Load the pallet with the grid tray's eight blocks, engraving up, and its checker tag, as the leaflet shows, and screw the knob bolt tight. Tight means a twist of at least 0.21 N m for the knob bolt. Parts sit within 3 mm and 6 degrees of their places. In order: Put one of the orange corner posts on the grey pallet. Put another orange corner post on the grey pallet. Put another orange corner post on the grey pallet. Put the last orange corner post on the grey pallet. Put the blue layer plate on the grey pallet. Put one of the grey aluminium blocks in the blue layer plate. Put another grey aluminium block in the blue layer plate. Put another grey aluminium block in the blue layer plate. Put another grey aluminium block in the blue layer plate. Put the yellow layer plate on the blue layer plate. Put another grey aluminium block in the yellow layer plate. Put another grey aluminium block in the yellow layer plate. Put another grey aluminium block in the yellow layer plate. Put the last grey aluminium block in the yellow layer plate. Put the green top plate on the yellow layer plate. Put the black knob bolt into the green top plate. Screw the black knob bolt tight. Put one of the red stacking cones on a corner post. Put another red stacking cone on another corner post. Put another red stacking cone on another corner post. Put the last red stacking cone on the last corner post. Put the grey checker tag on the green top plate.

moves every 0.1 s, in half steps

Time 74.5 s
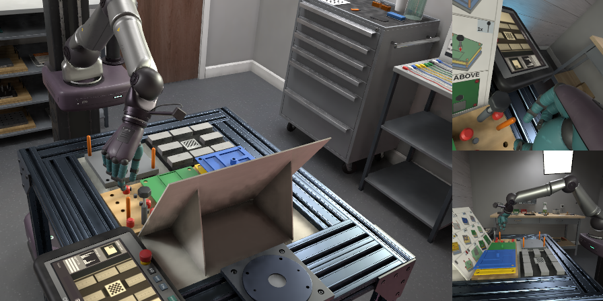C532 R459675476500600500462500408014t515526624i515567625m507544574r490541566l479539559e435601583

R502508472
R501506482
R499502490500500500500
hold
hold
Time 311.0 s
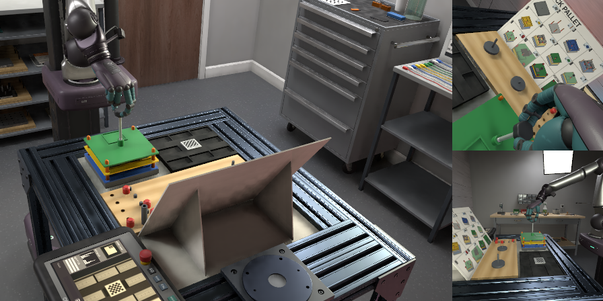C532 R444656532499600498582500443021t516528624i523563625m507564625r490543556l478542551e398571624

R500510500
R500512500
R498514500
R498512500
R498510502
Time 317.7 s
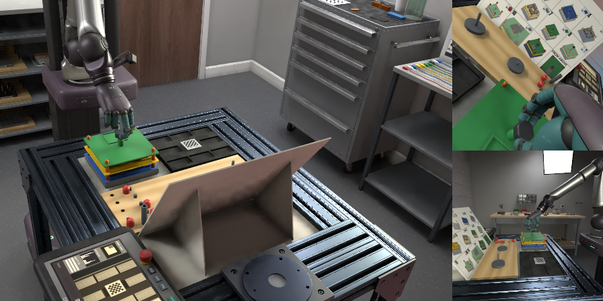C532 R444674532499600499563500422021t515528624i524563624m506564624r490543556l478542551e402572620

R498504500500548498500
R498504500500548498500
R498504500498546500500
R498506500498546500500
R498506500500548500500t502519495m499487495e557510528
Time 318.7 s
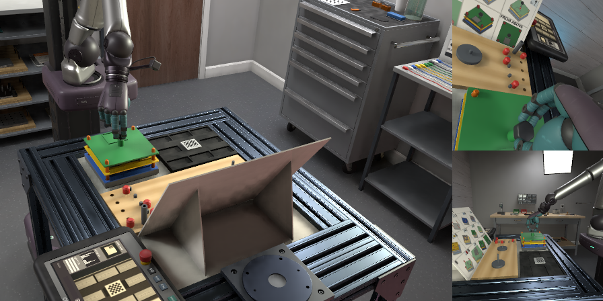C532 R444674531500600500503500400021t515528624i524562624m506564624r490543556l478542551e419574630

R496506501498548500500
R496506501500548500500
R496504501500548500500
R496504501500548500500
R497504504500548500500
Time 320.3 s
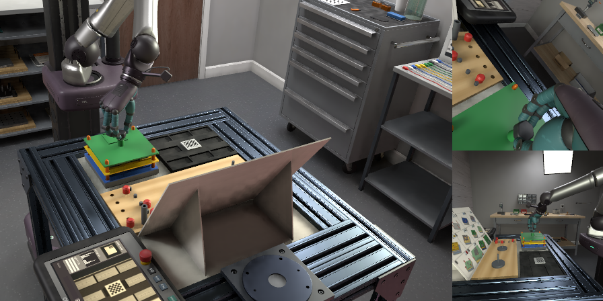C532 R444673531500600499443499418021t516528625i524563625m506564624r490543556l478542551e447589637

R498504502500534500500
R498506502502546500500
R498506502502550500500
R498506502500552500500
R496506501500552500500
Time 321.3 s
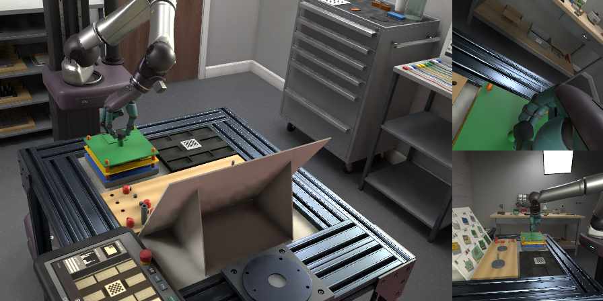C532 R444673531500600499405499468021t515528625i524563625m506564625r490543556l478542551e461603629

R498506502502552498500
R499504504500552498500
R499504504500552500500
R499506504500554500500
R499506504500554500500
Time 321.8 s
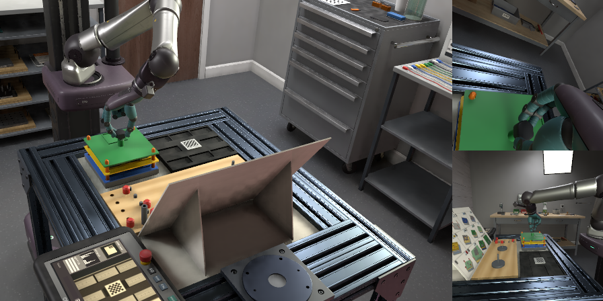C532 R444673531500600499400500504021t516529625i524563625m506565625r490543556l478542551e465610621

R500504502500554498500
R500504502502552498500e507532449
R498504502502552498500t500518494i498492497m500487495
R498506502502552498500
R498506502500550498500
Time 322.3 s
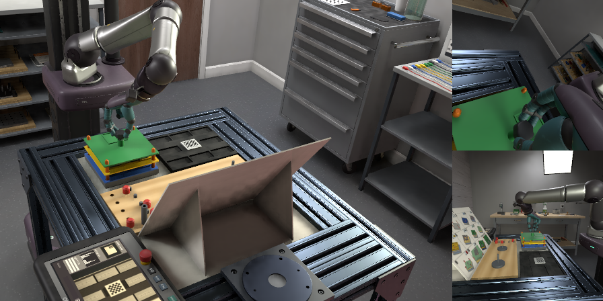C532 R444674531500600500407500536021t516529625i524564625m506565625r490543556l478542551e465615611

R500504502500544500500
R499504504500534500500
R499504504500524500500
R499504504500514498500
hold
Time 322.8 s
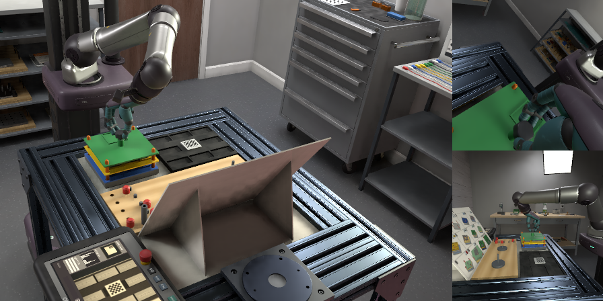C532 R444674531499600499418500558021t516528624i523563625m506564625r490543556l478542551e465617606

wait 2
Rt500515496i499494498m500491496
Rt500505499i500498500m500497499
Rt500499500i500501500m500501500
Rt500497500i500503500m500503500
Rt500495500i500505500m500505500
Rt499484499i500517500m500517500r500498504l500498503
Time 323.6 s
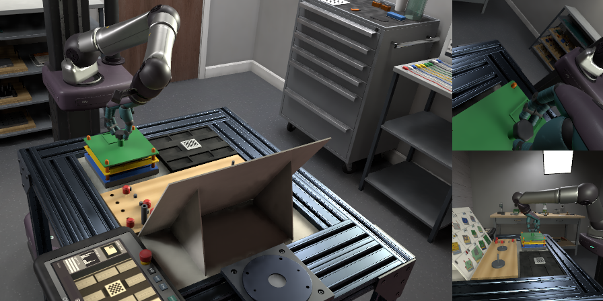C532 R444674531500600500420500559026t516526625i524566625m506566624r490543556l478542551e465617605

Rt499486500i500519500m500515501r500499504l500499503
Rt499490500i500512500m500510501r500498507l501498506
Rt500497500i500503500r500500504l501499502
Ri500498500l501498504
R496500499500496500500t500501500r500500502
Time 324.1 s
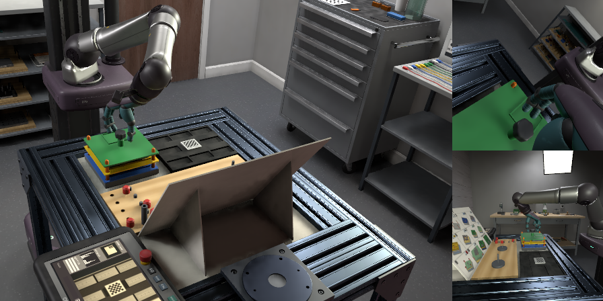C532 R444674532500600500420500559055t515512624i524582625m506581626r490541562l479540556e465617605

R496500499500468500500r500500502l500500504
R498500500500436500500r500500502l500500502
R500498502500412500500r500500502
R500498502500402500500
R498500502500398502500r500499501
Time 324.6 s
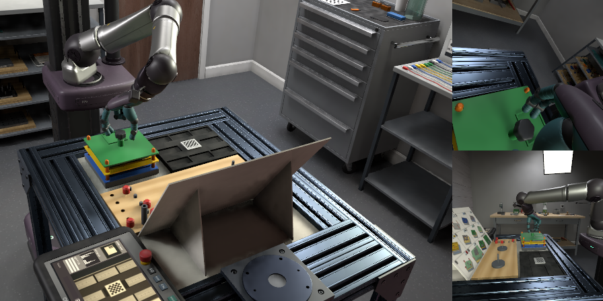C532 R444674531501600500405501530054t515512624i524581625m506581626r490541565l478539559e465612616

R498500500500396502500e485452593
R498500500500394502500
R498498500500394502500
R498498500498394500500
R498498502498394500500
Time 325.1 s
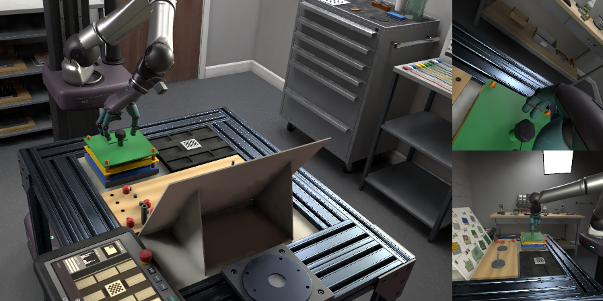C532 R444675531500600501412500453054t515512624i524581625m506581626r490540566l479539559e459600632

R498498502498394500500
R500498502498394500500
R500498502498396500500
R500498502498396500500
R500500502498398500500
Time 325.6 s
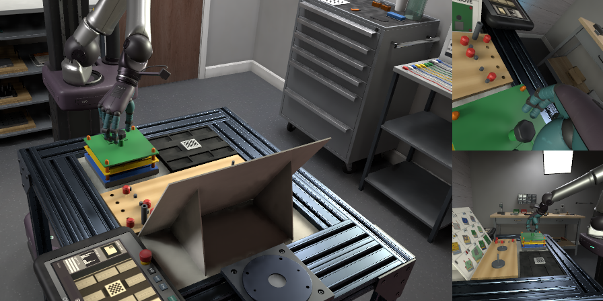C532 R444675531500600501466501406054t515512624i524581625m506581626r490540566l479539559e438583636

R500500502498402500500
R500498502498412500500
R498494500498424498500
R498492500498432498500
R496492499498436498500
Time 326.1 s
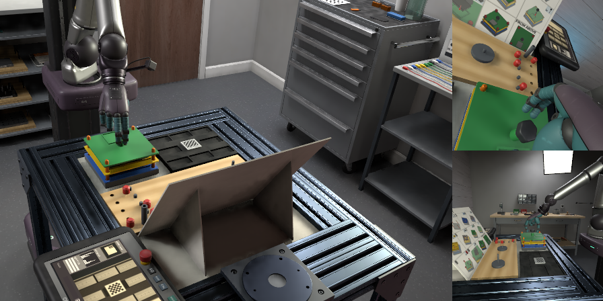C532 R445675531499600501521501402054t515512624i524581625m506581626r490540566l479539559e412573626

R496494501498436498500
R496494501498434498500
R498494502498428498500e466502467
R500496502498416498500
R500498500498406498500
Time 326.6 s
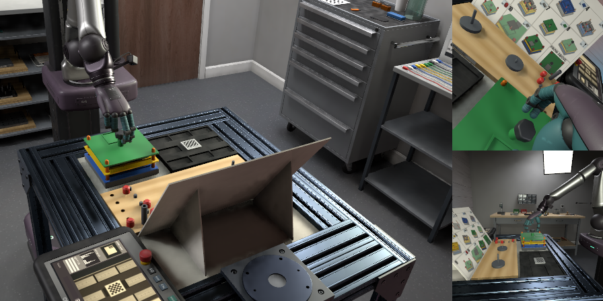C532 R444675532499600501567501425054t515512624i524581625m506581626r490540566l479539559e402572619

R500496500498398498500
R498496500498396498500
R498498500500394498500
R496500501500394498500
R496500501500394498500
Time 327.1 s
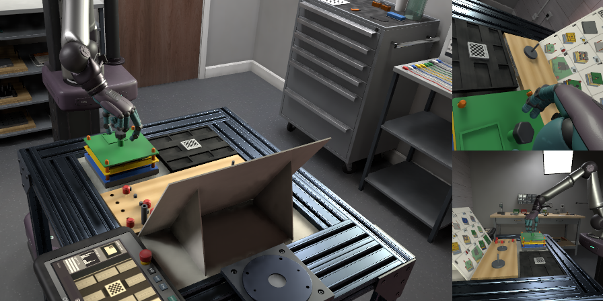C532 R445674532499600500598501480054t515512624i524581625m506581626r490540566l479539559e402576605

R494500501500396498500
R494500501502396500500
R496500501502396500500
R496500501502396500500
R496500501500396500500e527546435
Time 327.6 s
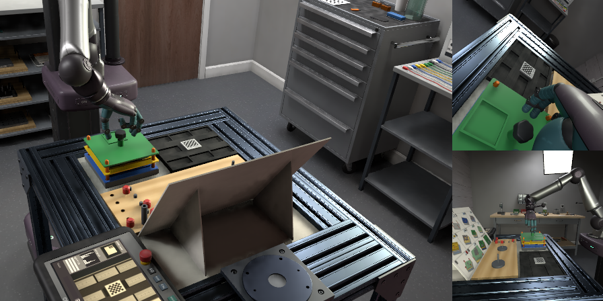C532 R444674532500600500582500557054t515512624i524581625m506581626r490540566l479539559e403584589

R496500499500396500500
R498500500500400502500
R500500500502408502500
R500498502502420502500
R500500502502440500500
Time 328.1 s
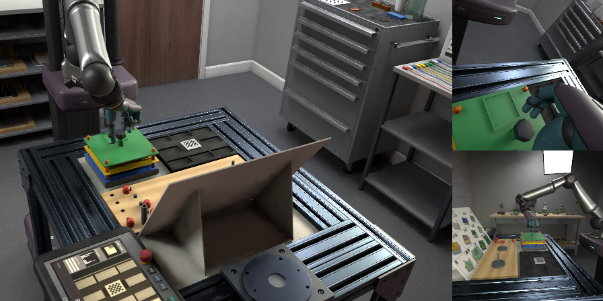C532 R444674531500600500529500596054t515512624i524581625m506581626r490540566l479539559e409591580

R498500502500460500500
hold
hold
hold
hold
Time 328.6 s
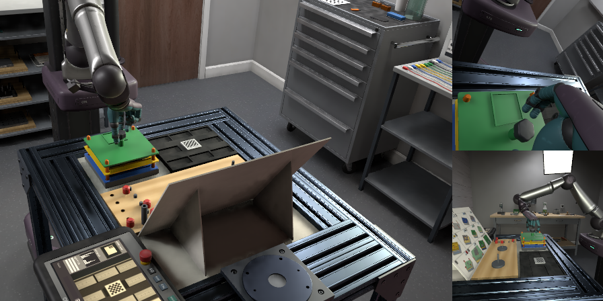C532 R444675531500600500512500599054t515512624i524581625m506581626r490540566l479539559e410593578

Rt500504500i500496500m500496500
Rt500505500i500495500m500495500
Ri500495500m500494500
Rt500504500i500495500m500494500
Rt500504500i500495500m500494500
Rt500504500i500495500m500494500
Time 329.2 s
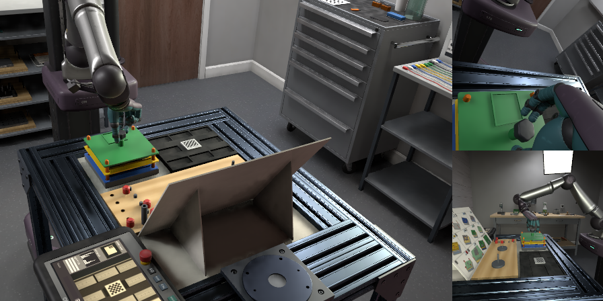C532 R444675531500600500512500599040t515518624i524574625m506573626r490540566l479539559e411593578

Rt500504500i500496500m500494500
Rt500504500i500496500m500494500
Rt500504500i500496500m500494500
Rt500504500i500496500m500494500
Rt500505500i500496500m500499499
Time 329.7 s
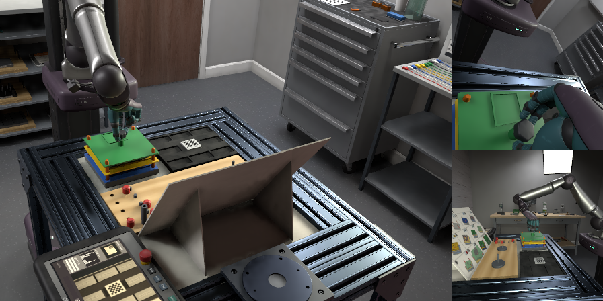C532 R444675531500600500512500599029t515524624i524568625m506566626r490540566l479539559e411593578

R498498502t500505500i500496500m500500499
Rt499500500i500496500
R498498502500516500500t500502499i499500500m500498499
R500500502500538500500t500507498i499497499m500495498r500500499l500500499
R500500502500556500500t501512497i499496499m500494498r500500497l501500497
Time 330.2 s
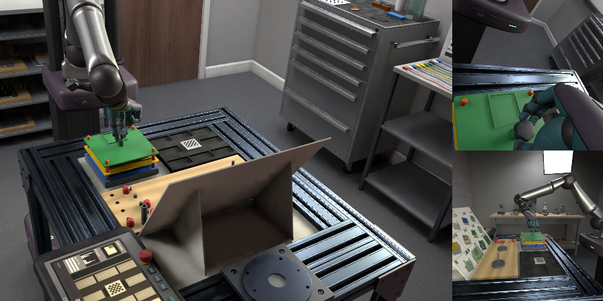C532 R444675531500600500523500597024t514526624i523565625m506565625r490540565l478539559e410592579

R500498502500566500500
R498498502500568500500r500500497
R498498502500570500500t502511498r500500497l501501497
R498498502500570500500i499496499e487472535
R498498502500570498500t503512497i499495498m500494498r500500497
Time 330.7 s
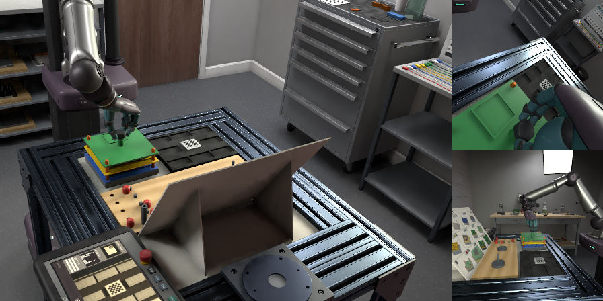C532 R444675531499600500561500579023t514527624i524565625m506565625r490540561l479540555e406588584

R500498502500570498500t503513497r500501497l500500498
R500498502500568500500t503515496i499494498m500493498l500500498
R500498502498568500500r500501497
R500498502498570500500l500501499
R500496502498570500500
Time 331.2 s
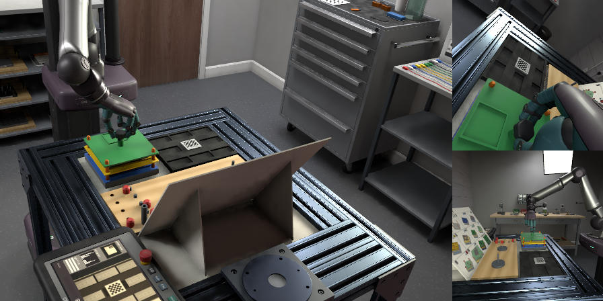C532 R444675531500600500593500537023t515527624i523565625m507564625r490541557l479540552e403582592

R500496502500570500500
R500496502500568498500r500501499l500501499
R502496502500568498500
R502498502498570500500
R502498502498570500500
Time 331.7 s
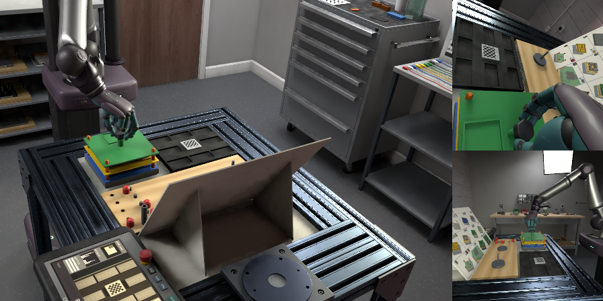C532 R444675531500600500599500489023t515527624i523564625m507564625r490542556l478541551e402577602

R500498502498570500500
R500498502500568500500
R500498502500568500500
R500496502500568500500
R500498502498570500500
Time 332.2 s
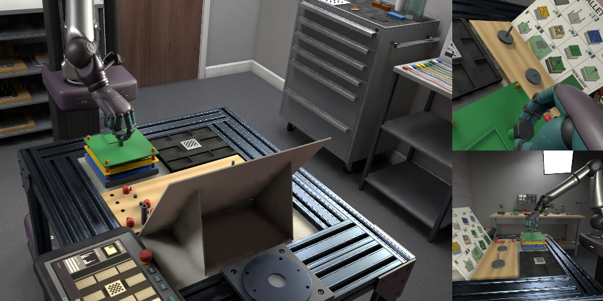C532 R444675531500600501583500444023t515527624i523564625m507564625r490542556l478541551e401573613

R500498502498570500500
R500498502498570500500
R500500502500568500500
R502498502500568500500
R502500502500566500500
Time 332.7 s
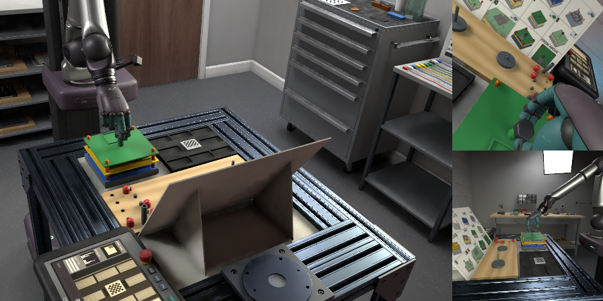C532 R444675531500600501547501412023t515527624i523565625m507564625r490542556l478541551e403572621

R502498502498566502500e561504539
R502498502498566502500
R502498502498566502500
R502498500498568502500
R500498500500568502500
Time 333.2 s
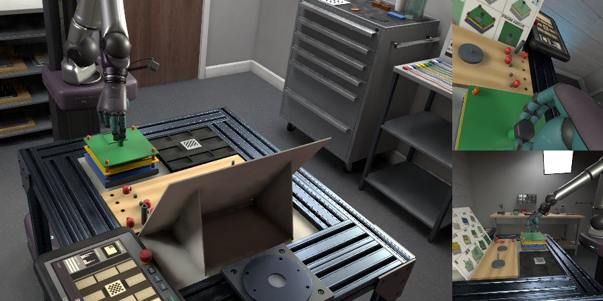C532 R444675531501600501503500400022t514527624i523565625m507565625r490542556l478541551e417574629

R500498500500570502500e615544545
R500498500498570502500
R500498500498570502500
R500498500500570502500
R500500498500570502500
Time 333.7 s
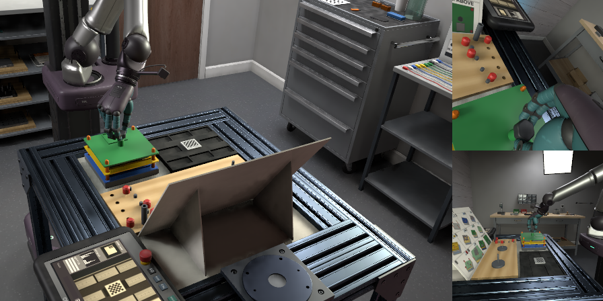C532 R444675531501600500456500410023t515527624i523565625m507565625r490542556l478541551e438583636

R500500500500570502500
R500500500500568502500
R500500500500568502500
R500500500502570500500t504514496m499493497r500501499
R500500502502570500500
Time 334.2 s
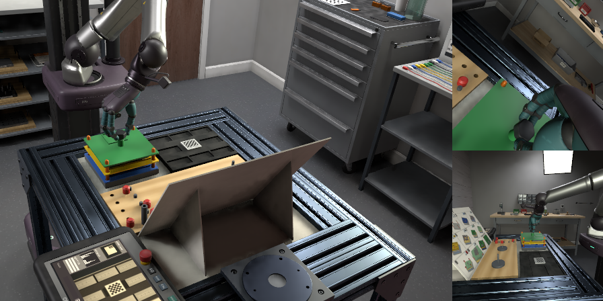C532 R444675531500600499422500437022t515527624i523565625m506565625r490542556l478541551e453595635

R500500500502570500500
R500500500502570502500
R500498500502570502500
R498498500502570500500
R498500500500570500500
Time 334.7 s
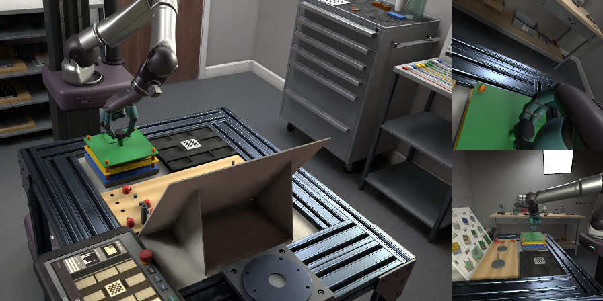C532 R444675531500600500401500486022t515528624i523565625m506565625r490543556l478541551e462605626

R498498500500568500500
R498498502502568500500
R498498502502570500500
R498498502502570500500
R498498502502566500500
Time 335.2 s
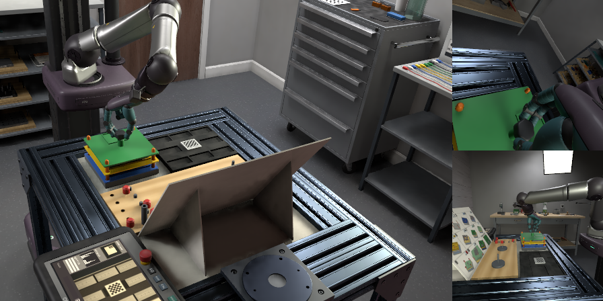C532 R444675531500600499406500533022t516528624i523565625m506565625r490543556l478541551e464612614

R498498502502560500500
R498498502502550500500
R498500500500536500500t501511498i500495499m500494499
R498500500500522500500t500509498i500496499m500496499
R498500500500512498500
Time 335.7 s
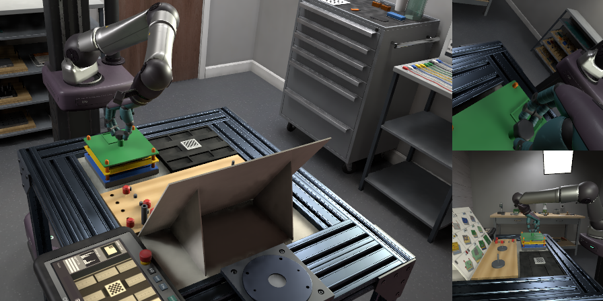C532 R444675531499600499419500558023t516528624i524565625m506565626r490543556l478541551e464615606

Rm500495498
hold
R498500502500500500500
Rt502511497i499495499m500494498
Rt502512497i499494499
Rt501506499i500497499m500497499
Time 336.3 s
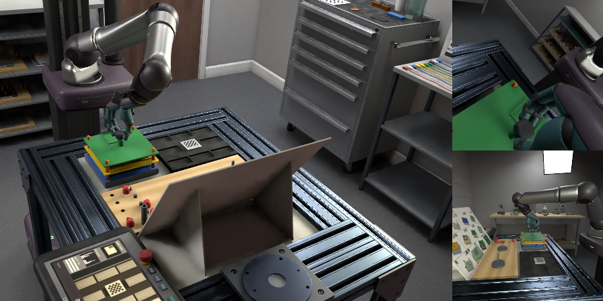C532 R444675531500600500420500559023t516528624i524565625m506565625r490543556l478541551e463615605

Rt499500500i500501500m500501500
Rt500497500i500503500m500503500
Rt500496500i500505500m500505500
Rt500488500i500512500m500513500r500498502l500499501
Rt500486500i500514500m500514500r500499503l500499503
Rt500489500i499510500r500498507l501497504
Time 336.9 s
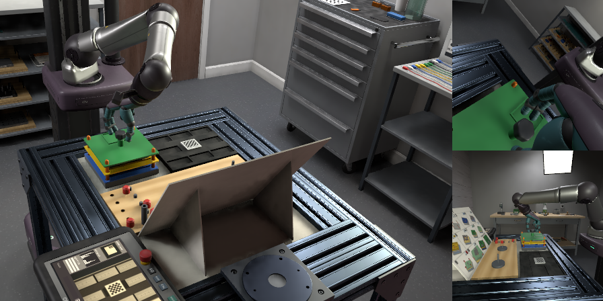C532 R444675531500600500420500559045t515517624i524576625m506577626r490541557l478541552e464615605

Rt500495500l501499506
Rl500500504
Rr500500502l500500503
R496498499500480500500r500500502l500500502
R498498500500448500500
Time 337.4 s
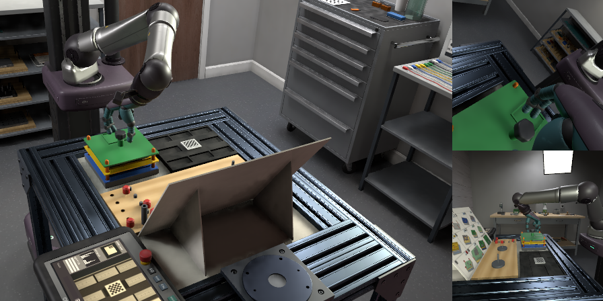C532 R444675531500600500418500558054t515512624i523581625m506582625r490540564l479539558e464615605

R498498502500420500500r500500502l500500502e508474570
R498498502500404500500r500500502
R496498501500398500500
R496498499500396500500
R498498500500396502500
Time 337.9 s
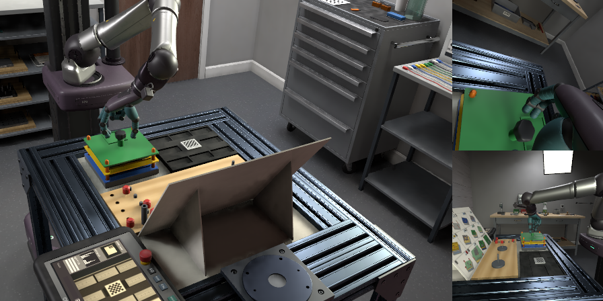C532 R444675531501600500400501493054t515512624i523581625m506582625r490540566l478539560e463607621

R498498500500396502500
R500498500498396502500
R498498502498394500500
R500498502498394500500
R500500502498394500500
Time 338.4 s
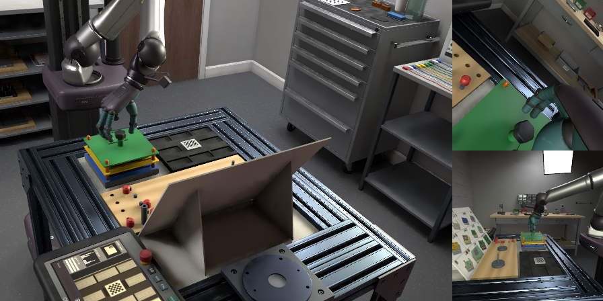C532 R444674531500600500430501428054t515512624i523581625m506582625r490540566l478539560e452593634

R500500502498394500500
R500500502498396500500
R500500502500398500500
R500500502500400500500
R500498502498408498500
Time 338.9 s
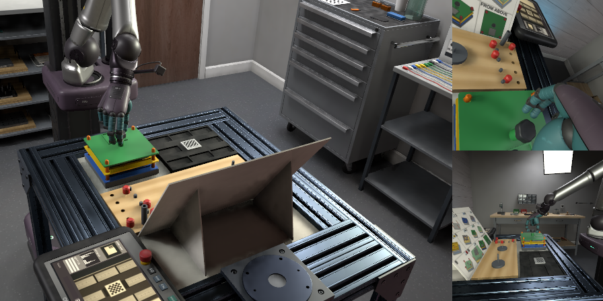C532 R444675531499600502495502400054t515512624i523581625m506582625r490540566l478539560e427577632

R498494502496418497500
R498492502496430497500
R498492502498436498500
R496494501498436500500
R496496499498436500500
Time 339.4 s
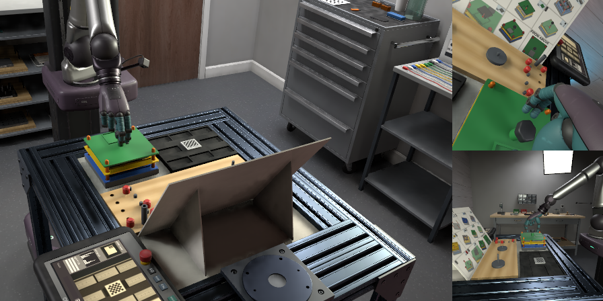C532 R444675532499600501542501409054t515512624i523581625m506582625r490540566l478539560e407572623

R496496499498434500500
R498496500498424498500e475502462
R500494502500412498500
R502494500500402498500
R500494500498396498500
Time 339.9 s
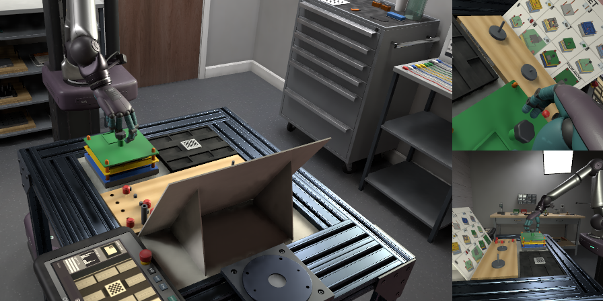C532 R444674532499600501584501446054t515512624i523581625m506582625r490540566l478539560e401573615

R500498500498394498500
R498498502500394498500
R498500502500396498500
R494500501502396498500
R494500501502396498500
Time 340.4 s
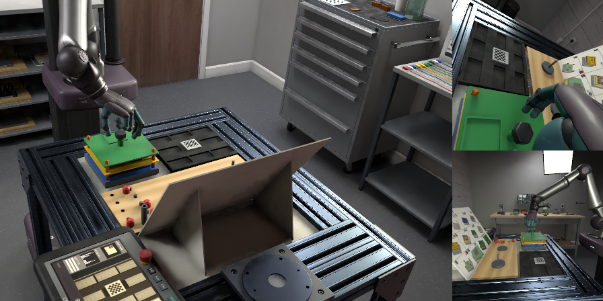C532 R444674532500600499599500516054t515512624i523581625m506582625r490540566l478539560e401578600

R494500501502396500500
R496500501502396500500
R496500501500396500500
R496500501500396500500
R498500500500396500500
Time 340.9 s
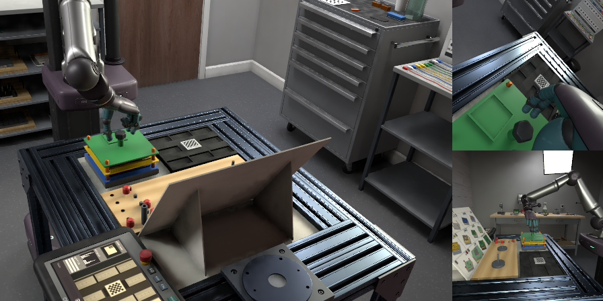C532 R444674532501600499563500578054t515512624i523581625m506582625r490540566l478539560e403586585

R498500500502402502500
R498500500502412502500e535536465
R498500502502430502500
R498498502500450500500
R498498502500470500500
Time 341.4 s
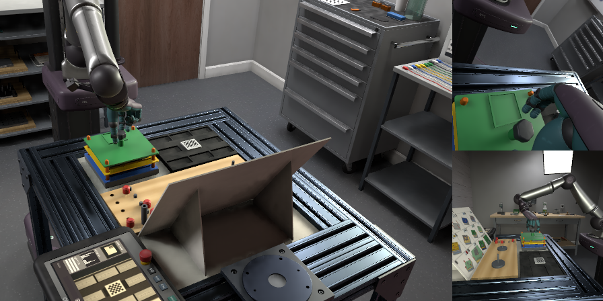C532 R444674531500600500518500598054t515512624i523581625m506582625r490540566l478539560e409592578

hold
hold
hold
hold
Rt500505500i500495500m500495500
hold
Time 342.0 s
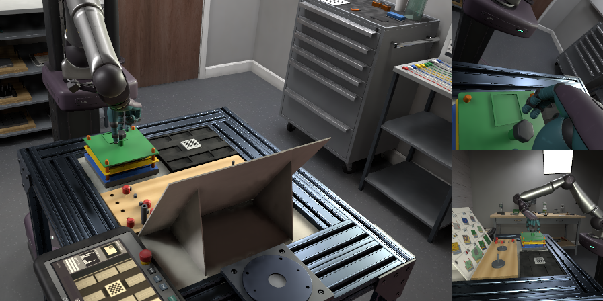C532 R444674531500600500511500599053t515513624i523580625m506581625r490540566l478539560e410593578

Rt500505500i500495500m500495500
Rt500504500i500495500m500495500
Rt500504500i500495500m500495500
Rt499504500i500495500m500495500
Rt499504500i500495500m500495500
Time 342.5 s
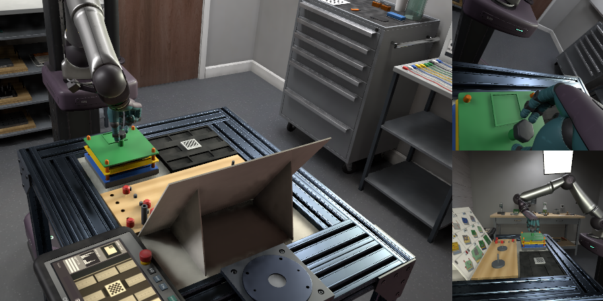C532 R444674531500600500511500599036t515520625i523571625m506572625r490540566l478539560e410593578

Rt500504500i500495500m500495500
Rt500505500i500495500m500495500
Rt500505500i500495500m500495500
Rt500505500i500495500m500495500
Rt500505500i501500500m501495500
Rt500502499i500499499m500499499
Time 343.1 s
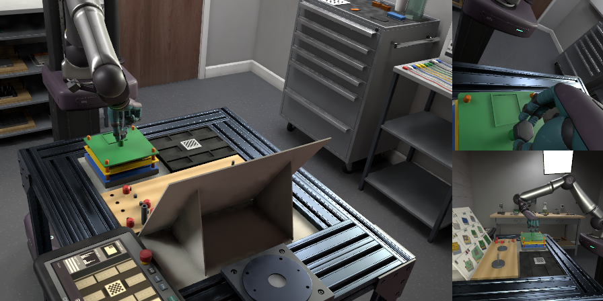C532 R444674532500600500511500599024t515526625i524565626m506565626r490540566l478539560e410593578

R498500500t500507498i499496499m500497498r500500499l500500499
Rt501511497i499494498m500495497r500500497l501500497
Ri499494499
R498498502500508500500r500500497
R498498502500528500500r500500497l501500497
R498498502500548500500m499494498
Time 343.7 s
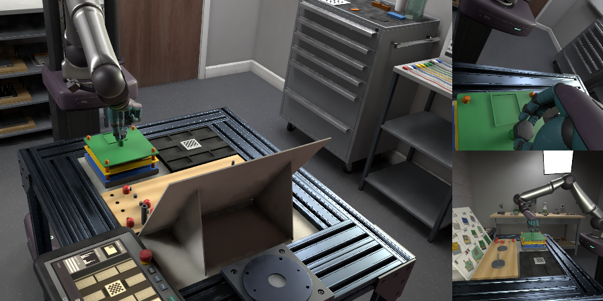C532 R444674531500600500514500599023t515527624i524564625m507565625r490540563l479539557e409593578

R498498502500562500500r500500497
R498498502500568500500t502511497r500500497l500500498
R500500500500568500500t502512497i499494498l500500498
R500500500500570500500r499501497l500500498
R500500500498570500500m500494498l500501498
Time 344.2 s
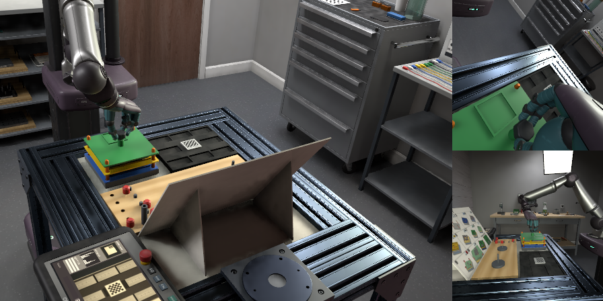C532 R444674531499600500557500582022t515527624i524564625m506565625r490540558l479539553e405588582

R500498500498570500500
R500500502498570498500
R500500502500570498500t501513497i499493498r500501499l500501499e492470545
R500498502500568498500m500494498
R500498502500568500500r500502499
